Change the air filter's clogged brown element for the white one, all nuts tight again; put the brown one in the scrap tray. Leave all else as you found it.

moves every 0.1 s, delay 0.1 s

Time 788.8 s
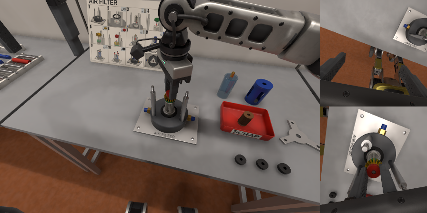C551 R508574323500600500467500594025e576527299 L449531307500600500600500491110e395478259 E505550

hold
hold
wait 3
R500496500
R500492500500498500500
R500489500500492500500
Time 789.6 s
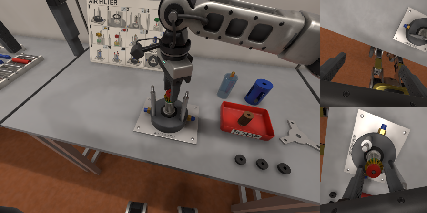C551 R508574323500600500467500594040e576527299 L449531307500600500600500491110e395478259 E505550

R499488500500486500500
R499486500500483500500
R500485500500483500500
R501486500500483500500
R501486499500482500500
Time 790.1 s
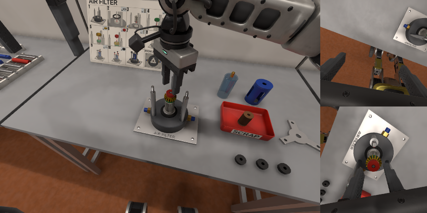C551 R508567323500600500446500584040e575524299 L449531307500600500600500491110e395478259 E505550

R500486499500482500500
R500486500500483500500e499488499
R501487501500483500500e500483498
R503487502500483500500
R505488502500483500500
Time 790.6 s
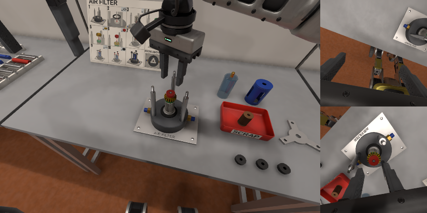C551 R508559323500600500421500562040e575518299 L449531307500600500600500491110e395478259 E505550

R507489503500483500500e504490497
R509492505500483500500e506486495
R511495505500483500500
R512497506500483500500
R513499507500482500500
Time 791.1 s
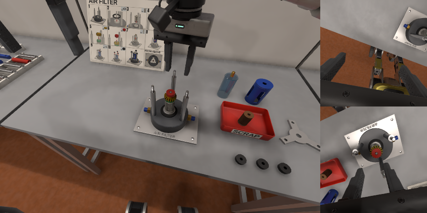C551 R512554325500600500406500533040e577513297 L449531307500600500600500491110e395478259 E505550

R513501507500482500500
R512501506500483500500
R511500506500483500500
R511500507500482500500
R512501507500482500500
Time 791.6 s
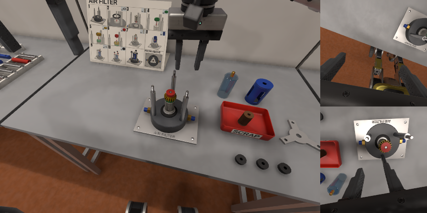C551 R518554328500600499400500504040e581514296 L449531307500600500600500491110e395478259 E505550

R512501507500483500500
R511501507500483500500
R511501507500483500500
R512501506500483500500e507496496
R512501506500482500500e508491495
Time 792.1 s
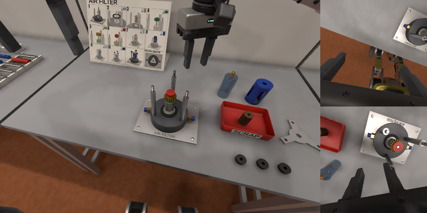C551 R525554332500600499405500469040e584516295 L449531307500600500600500491110e395478259 E505550

R513500506500482500500
R512501506500483500500
R512501506500483500500
R512500507501483500500
R513500507500482500500
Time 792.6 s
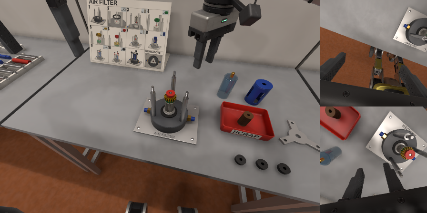C551 R531555335500600499418500442040e588515293 L449531307500600500600500491110e395478259 E505550

R513501506500482500500
R512501507500483500500
R511501507500483500500
R512500507500483500500
R512500506500482500500
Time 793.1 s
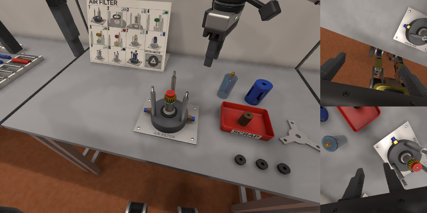C551 R538556339500600499444499417040e590516292 L449531307500600500600500491110e395478259 E505550

R512501506500482500500
R512501507500483500500
R513501507500483500500
R513501507500482500500
R512500507500482500500
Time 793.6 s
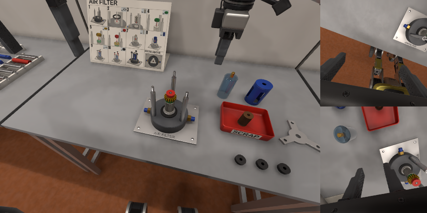C551 R545556343500600499474499403040e592517291 L449531307500600500600500491110e395478259 E505550

R511500506500483500500
R512501506500483500500
R512501506501483500500
R511501506501482500500
R511500507500482500500
